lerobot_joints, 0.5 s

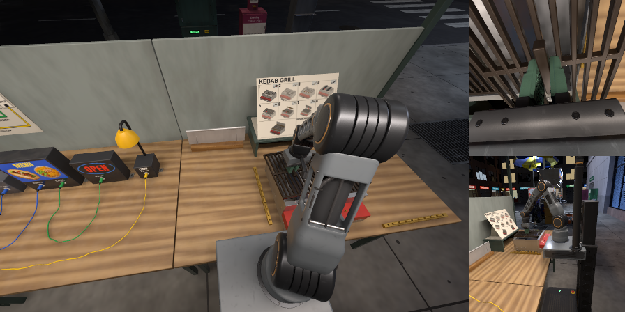R joints 23 21 120 0 40 -28, 417 -149 198, 0 1 -100, -9 100 1, 12. Torso joints 579. Base. Head -8 50. Camera 17 155 802, 64 -9 -77, -14 -99 0
{"j1.pos": 22.7, "j2.pos": 20.8, "j3.pos": 119.6, "j4.pos": 0.4, "j5.pos": 39.8, "j6.pos": -28.3, "grip.pos": 13, "t1.pos": 578.9, "forward.pos": 0.0, "left.pos": 0.0, "turn_left.pos": 0.0, "pan.pos": -8.2, "tilt.pos": 50.0}

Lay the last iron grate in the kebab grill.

{"j1.pos": 27.1, "j2.pos": 26.8, "j3.pos": 116.6, "j4.pos": 0.0, "j5.pos": 36.6, "j6.pos": -27.5, "grip.pos": 0, "t1.pos": 579.3, "forward.pos": 0.1, "left.pos": 0.0, "turn_left.pos": 0.0, "pan.pos": -8.1, "tilt.pos": 50.0}
